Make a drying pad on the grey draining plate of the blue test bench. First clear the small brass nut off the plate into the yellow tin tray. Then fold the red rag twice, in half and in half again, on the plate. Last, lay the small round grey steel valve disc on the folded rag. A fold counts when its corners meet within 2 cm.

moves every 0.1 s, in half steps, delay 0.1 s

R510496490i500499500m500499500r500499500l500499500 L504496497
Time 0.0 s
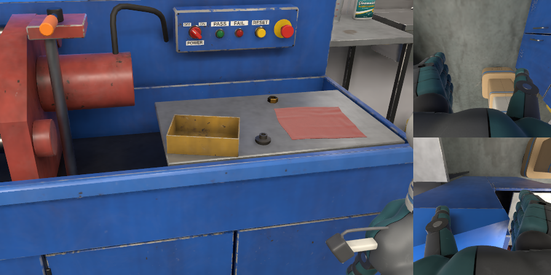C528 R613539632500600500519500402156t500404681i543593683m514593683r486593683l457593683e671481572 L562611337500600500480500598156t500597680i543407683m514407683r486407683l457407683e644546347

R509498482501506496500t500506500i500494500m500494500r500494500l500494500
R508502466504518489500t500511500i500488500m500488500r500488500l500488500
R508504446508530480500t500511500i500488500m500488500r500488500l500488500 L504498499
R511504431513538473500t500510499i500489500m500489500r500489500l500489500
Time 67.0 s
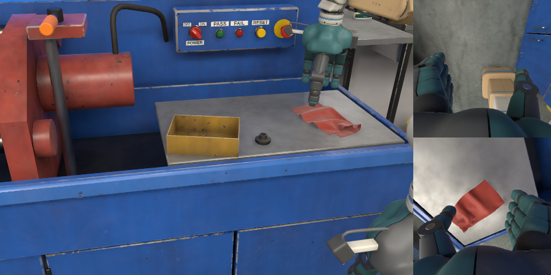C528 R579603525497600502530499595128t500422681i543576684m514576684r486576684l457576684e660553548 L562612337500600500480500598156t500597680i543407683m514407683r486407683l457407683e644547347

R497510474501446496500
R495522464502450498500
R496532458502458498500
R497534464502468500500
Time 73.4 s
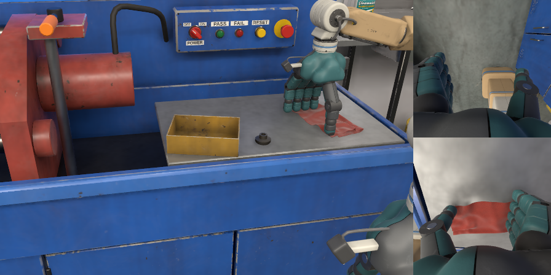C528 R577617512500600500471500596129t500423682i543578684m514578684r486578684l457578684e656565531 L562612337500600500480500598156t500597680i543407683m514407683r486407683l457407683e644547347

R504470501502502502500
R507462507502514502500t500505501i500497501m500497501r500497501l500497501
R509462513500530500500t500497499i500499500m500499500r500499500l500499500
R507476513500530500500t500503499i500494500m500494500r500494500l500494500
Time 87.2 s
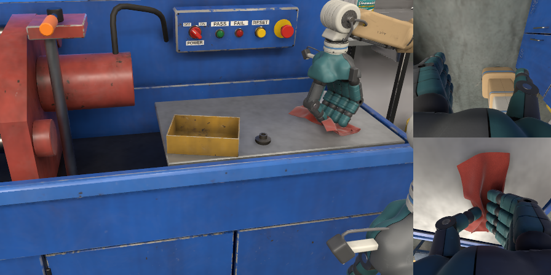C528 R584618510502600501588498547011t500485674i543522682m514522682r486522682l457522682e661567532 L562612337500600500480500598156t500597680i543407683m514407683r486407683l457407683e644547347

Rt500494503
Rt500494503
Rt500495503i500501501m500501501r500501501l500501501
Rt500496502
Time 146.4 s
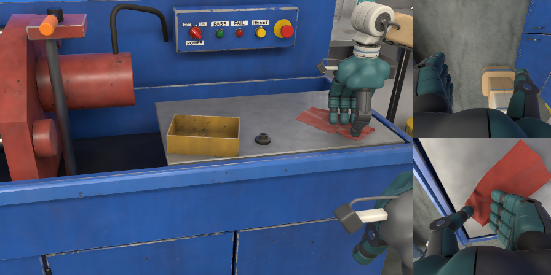C528 R598617498500600500507500600039t500466680i543531683m514531683r486531683l457531683e676567521 L562601337500600500480500598156t500597680i543407683m514407683r486407683l457407683e644537348

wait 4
R504498499
R504500499
R502502500
hold
Rt500499501
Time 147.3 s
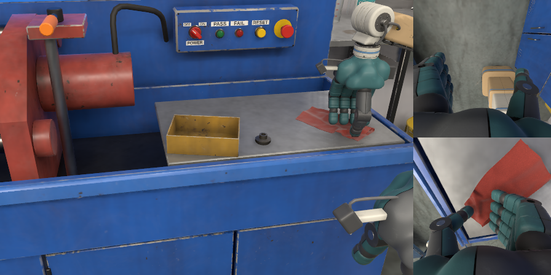C528 R598617497500600500507500600039t500466680i543531683m514531683r486531683l457531683e676568521 L562601337500600500480500598156t500597680i543407683m514407683r486407683l457407683e644537347

R502502500
hold
R504502499502500502500
Rt500498501
R502504502
hold
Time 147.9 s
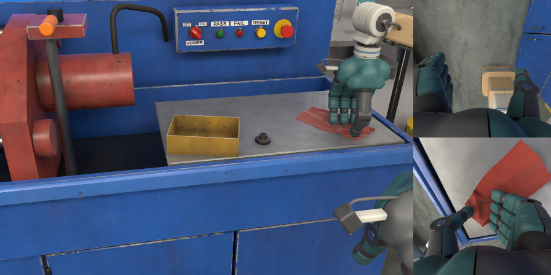C528 R598617497499600500507500600039t500466680i543531683m514531683r486531683l457531683e676568521 L562601337500600500480500598156t500597680i543407683m514407683r486407683l457407683e644537348

hold
R502502502500500500500
R502502502498500500500t500497501
hold
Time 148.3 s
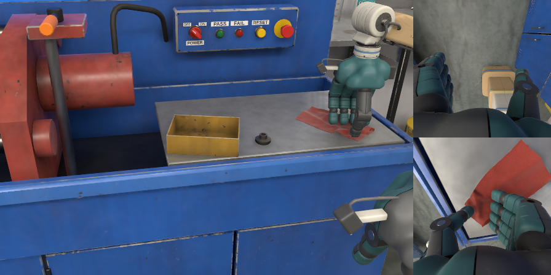C528 R598617498499600499506501600039t500466680i543531683m514531683r486531683l457531683e676567522 L562602337500600500480500598156t500597680i543407683m514407683r486407683l457407683e644537348

hold
R504504499
hold
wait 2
R504502499500500498500
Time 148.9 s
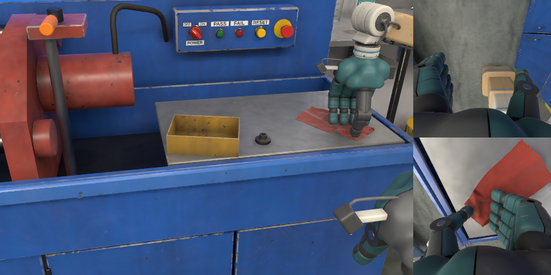C528 R598617498499600498506502600039t500466681i543531683m514531683r486531683l457531683e677567522 L562601337500600500480500598156t500597680i543407683m514407683r486407683l457407683e644537348

R504502499498500498500
hold
Rt500498500
R504504499
Rr500501501
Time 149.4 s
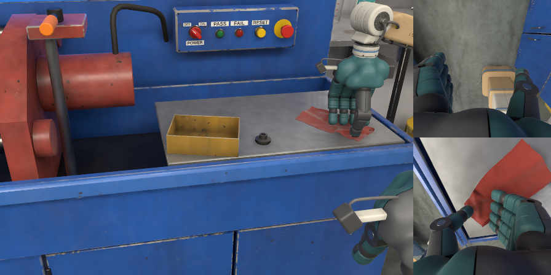C528 R598617498500600497506503600040t500465681i543531683m514531683r486531683l457531683e676567523 L562601337500600500480500598156t500597680i543407683m514407683r486407683l457407683e644537347

hold
hold
R503502495t500496500i500504501m500504501r500504501l500503501
R503504493t500495500i500505501m500505501r500505501
R502504491t500493499i500507500m500507500r500508500l500505500
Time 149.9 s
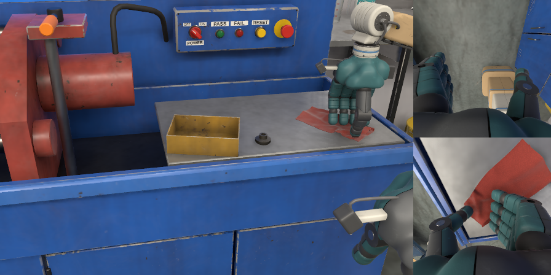C528 R598617497500600497506503600042t500464680i543532684m514532684r486532684l457532684e676567523 L562601337500600500480500598156t500597680i543407683m514407683r486407683l457407683e644537348

R502504491t500495500r500506500l500503500
R503504493t500492500i500509500m500509500r500509500l500505500
R503504493t500493500l500503500
R503504493t500490500i500510500m500510500r500510500l500505500
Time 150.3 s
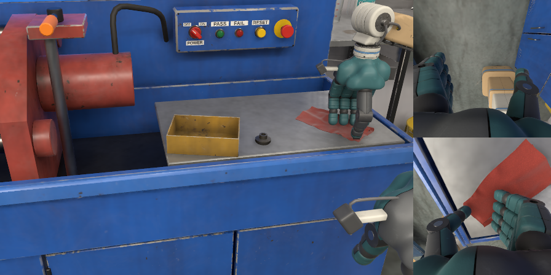C528 R598617496500600498506502600051t500460680i543537683m514537683r486537683l457537683e676568521 L562602337500600500480500598156t500597680i543407683m514407683r486407683l457407683e644537348

R503504493t500491500r500509500l500503500
R503504493t500495500i500510500m500510500r500511500l500504500
R503504493t500499500i500509500m500509500
Ri500507500
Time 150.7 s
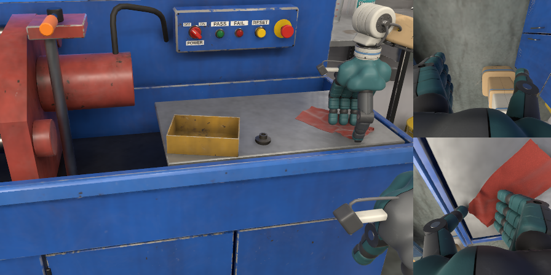C528 R598617494500600498506502600068t500451680i543546683m514546683r486546683l457546683e676568519 L562602337500600500480500598156t500597680i543407683m514407683r486407683l457407683e644537348

R504502499t500501500m500505500
R504496501i500503500m500503500
R504486501i500502500m500502500r500502500
R503476504i500499500m500499500r500500501
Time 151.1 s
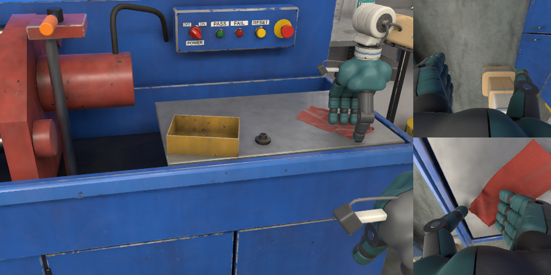C528 R598617494500600498506502600071t500452680i543549683m514549683r486549683l457549683e676568519 L562602337500600500480500598156t500597680i543407683m514407683r486407683l457407683e644537348

R502472508i500496500m500497500r500497500
R503474516m500496500r500496500
R505478526i500497500
R506484531m500498500r500498500
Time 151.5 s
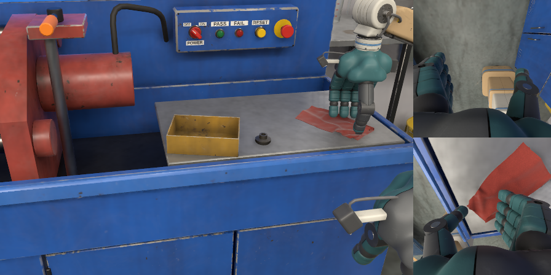C528 R598612496500600497506503600069t500452680i543546683m514546683r486546683l457546683e675566523 L562601337500600500480500598156t500597680i543407683m514407683r486407683l457407683e644537347

R504490530
R503494516i500499500
R503496504
hold
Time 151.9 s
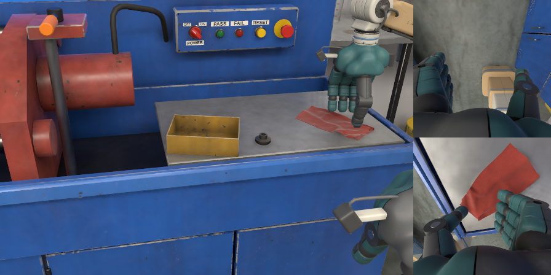C528 R598611502500600496506504600067t500452680i543545683m514545683r486545683l457545683e675563531 L562601337500600500480500598156t500597680i543407683m514407683r486407683l457407683e645537347

hold
R496498499502490500500t500503500i500497500m500497500r500497500l500497500
R487498496502476500500t500505500i500495500m500495500r500495500l500495500
R481498496500468502500
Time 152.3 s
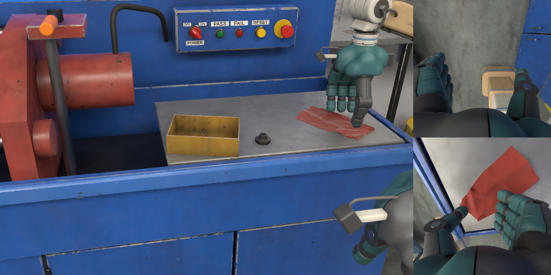C528 R597611502500600497501503600065t500453680i543544683m514544683r486544683l457544683e675563530 L562601337500600500480500598156t500597680i543407683m514407683r486407683l457407683e644537347

R478498494500466502500t500505500i500495500m500495500r500495500l500495500
R483500495502466500500t500505500i500495500m500495500r500495500l500495500
R483502495502466500500t500505500
R485508495502466502500t500505500i500498500m500498500r500498500l500498500
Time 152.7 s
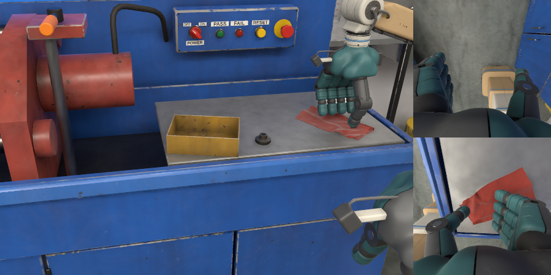C528 R593611501501600498475502597055t500457680i543538683m514538683r486538683l457538683e670563527 L562601337500600500480500598156t500597680i543407683m514407683r486407683l457407683e645537347

R485510495500466502500t500502500i500499500m500499500r500499500l500499500
R489510496500470502500t500504500i500498500m500498500r500498500l500498500
R493510497502476502500t500501500i500499500m500499500r500499500l500499500
R498506498502486502500
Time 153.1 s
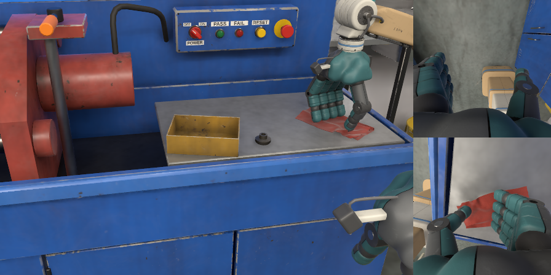C528 R589614500501600499452502588050t500461680i543536683m514536683r486536683l457536683e668564524 L562601337500600500480500598156t500597680i543407683m514407683r486407683l457407683e645537347

hold
hold
hold
hold
R502500500
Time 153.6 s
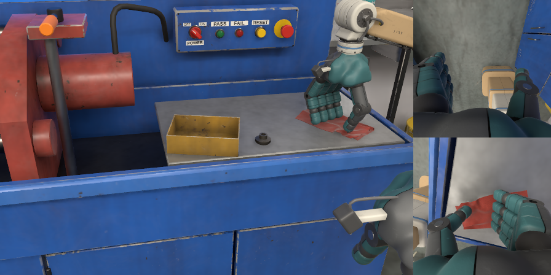C528 R589615500500600499448501586049t500461680i543536683m514536683r486536683l457536683e667564523 L562601337500600500480500598156t500597680i543407683m514407683r486407683l457407683e645537347

R502506500
R504508497
R504508497
R502508500500500500500
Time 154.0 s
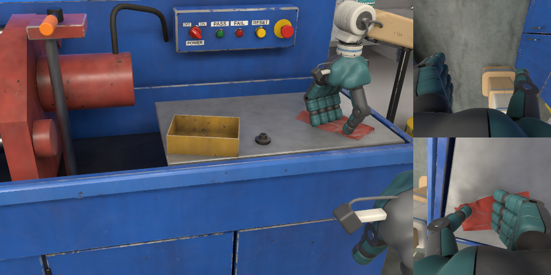C528 R589617500500600499448501586049t500461680i543536683m514536683r486536683l457536683e668565522 L562601337500600500480500598156t500597680i543407683m514407683r486407683l457407683e645537347

R502496500m500501500
Rr500501500l500501500
hold
hold
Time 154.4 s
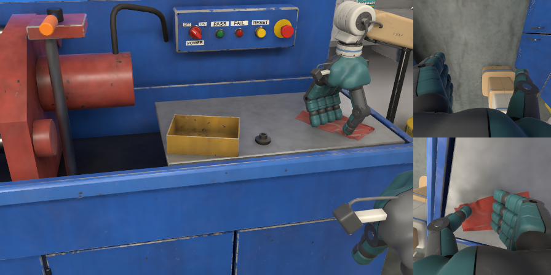C528 R589617500501600499448501586049t500461680i543536683m514536683r486536683l457536683e668565522 L562602337500600500480500598156t500597680i543407683m514407683r486407683l457407683e644537347

hold
hold
Rt500499500
R504500499
hold
R504502499
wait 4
R504502497t500496501i500503500m500504500r500503500l500503500
R505502495t500495501m500505500r500504500l500504500
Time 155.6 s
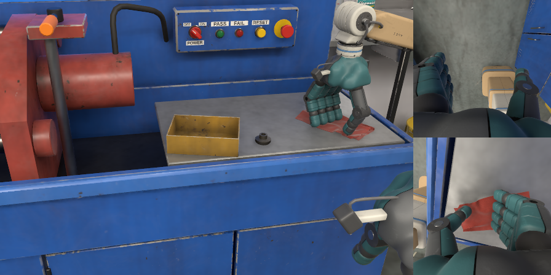C528 R589617500500600499448501586049t500461680i543536683m514536683r486536683l457536683e668565522 L562602337500600500480500598156t500597680i543407683m514407683r486407683l457407683e644537348

R507502495t500492501i500505500m500507500r500507500l500507500
R507502495t500493500i500502500r500505500l500505500
R507502493t500489500i500505500m500508500r500508500l500508500
R507502493t500491500i500501500m500506500r500505500l500505500
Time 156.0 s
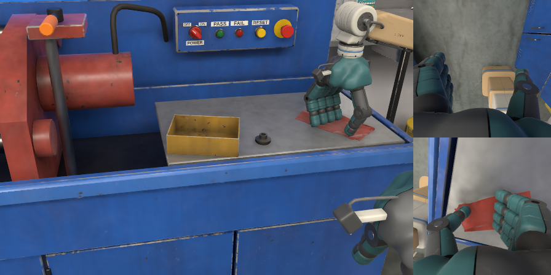C528 R589617499500600499448501586056t500458680i543541683m514541683r486541683l457541683e668565522 L562601337500600500480500598156t500597680i543407683m514407683r486407683l457407683e644537348

R509502492t500487500i500505500m500510500r500509500l500509500
Rt500488500r500508500l500508500
R505502495t500488500m500508500r500506500l500508500
hold
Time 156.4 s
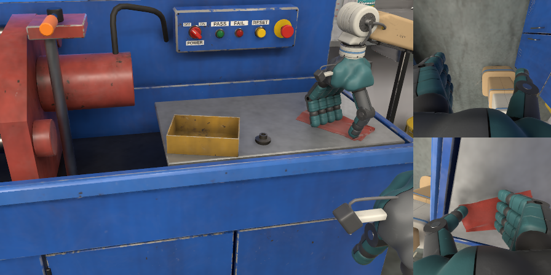C528 R590617498500600499448501586070t500451680i543547683m514547683r486547683l457547683e669566520 L562602337500600500480500598156t500597680i543407683m514407683r486407683l457407683e644537348

Rt500496500m500503500r500502500l500503500
R504500499t500505500i500498500m500499500r500498500l500499500
R504494499t500512499i500495500m500495500r500495500l500495500
R504486499t500518498i500493500m500493500r500493500l500493500
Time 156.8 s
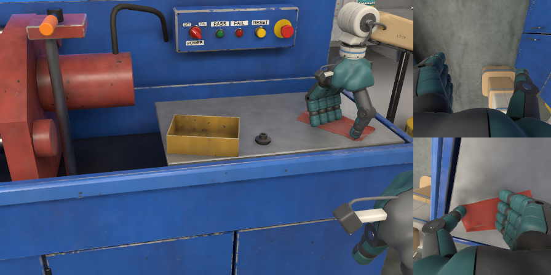C528 R590617498500600499448501586074t500448680i543548683m514548683r486548683l457548683e669566520 L562602337500600500480500598156t500597680i543407683m514407683r486407683l457407683e644537347

R500476502t500515498
R497470507t500495501i500502501m500502501r500502501l500502501
R493472518i500504500m500504500r500504500l500504500
R489478525
